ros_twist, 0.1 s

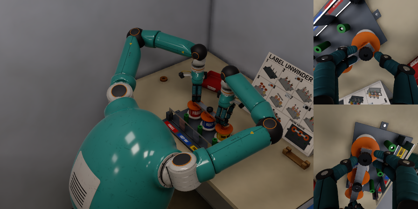R 458 11 981, 1 1 -100, -94 -34 -1, 31, tips 0 -25 144, 12 24 146, -12 22 146. L 449 212 980, 0 0 -100, 58 81 0, 34, tips 0 26 145, 12 -25 146, -12 -25 146. Base. Camera -437 -959 2104, 39 68 -63, 86 -51 -2

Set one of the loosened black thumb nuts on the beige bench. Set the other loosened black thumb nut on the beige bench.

right_twist: {linear: {x: 0.000, y: 0.000, z: 0.000}, angular: {x: 0.00, y: 0.03, z: -2.24}}
right_gripper: {position: 0.031}
right_thumb: {thumb_x: 0.000, thumb_y: 0.000, thumb_z: 0.000}
right_index: {index_x: 0.000, index_y: 0.000, index_z: 0.000}
right_middle: {middle_x: 0.000, middle_y: 0.000, middle_z: 0.000}
left_twist: {linear: {x: -0.004, y: -0.002, z: 0.000}, angular: {x: -0.01, y: -0.01, z: -2.25}}
left_gripper: {position: 0.034}
left_thumb: {thumb_x: 0.000, thumb_y: 0.000, thumb_z: 0.000}
left_index: {index_x: 0.000, index_y: 0.000, index_z: 0.000}
left_middle: {middle_x: 0.000, middle_y: 0.000, middle_z: 0.000}
cmd_vel: {linear: {x: 0.000, y: 0.000}, angular: {z: 0.00}}
